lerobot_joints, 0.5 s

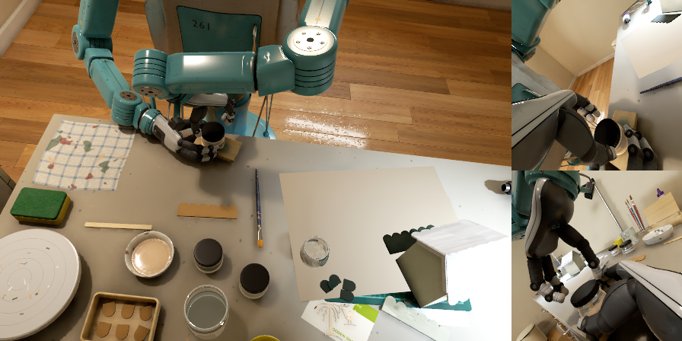R joints 9 28 -30 117 87 -33 14, 385 10 791, -26 94 -21, 96 27 7, 60, tips 15 10 124, 21 84 125, 4 84 125. L joints 103 -3 -99 86 -66 112 40, 383 15 835, -2 2 -100, 61 -79 -3, 60, tips 15 -9 125, 21 -84 126, 4 -84 125. Torso joints 182. Camera 926 113 1485, -55 1 -83, -9 99 8
{"right_j1.pos": 9.3, "right_j2.pos": 27.6, "right_j3.pos": -30.2, "right_j4.pos": 116.7, "right_j5.pos": 86.7, "right_j6.pos": -33.3, "right_j7.pos": 13.7, "right_grip.pos": 62, "right_thumb_x.pos": 14.9, "right_thumb_y.pos": 9.7, "right_thumb_z.pos": 124.3, "right_index_x.pos": 21.1, "right_index_y.pos": 84.3, "right_index_z.pos": 125.3, "right_middle_x.pos": 4.3, "right_middle_y.pos": 84.4, "right_middle_z.pos": 125.4, "left_j1.pos": 103.5, "left_j2.pos": -3.5, "left_j3.pos": -98.7, "left_j4.pos": 85.7, "left_j5.pos": -65.9, "left_j6.pos": 111.8, "left_j7.pos": 39.9, "left_grip.pos": 62, "left_thumb_x.pos": 15.2, "left_thumb_y.pos": -9.3, "left_thumb_z.pos": 124.6, "left_index_x.pos": 21.5, "left_index_y.pos": -84.3, "left_index_z.pos": 125.9, "left_middle_x.pos": 4.4, "left_middle_y.pos": -84.2, "left_middle_z.pos": 125.2, "t1.pos": 181.5}

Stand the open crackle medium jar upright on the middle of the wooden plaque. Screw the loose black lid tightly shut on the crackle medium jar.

{"right_j1.pos": 9.3, "right_j2.pos": 27.6, "right_j3.pos": -30.2, "right_j4.pos": 116.7, "right_j5.pos": 86.7, "right_j6.pos": -33.3, "right_j7.pos": 13.7, "right_grip.pos": 37, "right_thumb_x.pos": 14.9, "right_thumb_y.pos": 14.5, "right_thumb_z.pos": 124.3, "right_index_x.pos": 21.1, "right_index_y.pos": 75.1, "right_index_z.pos": 125.3, "right_middle_x.pos": 3.8, "right_middle_y.pos": 78.0, "right_middle_z.pos": 125.5, "left_j1.pos": 103.2, "left_j2.pos": -3.5, "left_j3.pos": -98.9, "left_j4.pos": 85.6, "left_j5.pos": -66.2, "left_j6.pos": 111.6, "left_j7.pos": 39.8, "left_grip.pos": 63, "left_thumb_x.pos": 15.3, "left_thumb_y.pos": -9.0, "left_thumb_z.pos": 124.6, "left_index_x.pos": 21.4, "left_index_y.pos": -84.6, "left_index_z.pos": 125.9, "left_middle_x.pos": 4.4, "left_middle_y.pos": -84.4, "left_middle_z.pos": 125.2, "t1.pos": 181.5}
